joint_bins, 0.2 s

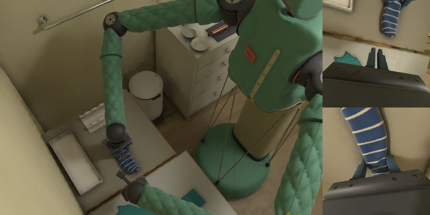R joints 68 41 -96 101 69 -73 -27, 724 -165 812, 0 0 -100, 100 0 0, 52. L joints 75 35 -98 94 96 -55 -36, 767 28 880, -9 -44 -89, -99 -1 10, 7. Torso joints 796. Base. Camera 908 455 2224, -29 -44 -85, -84 55 0

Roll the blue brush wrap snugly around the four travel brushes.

128 128 128 129 128 128 128 116 128 128 128 128 128 128 128 20 128 128 128 128
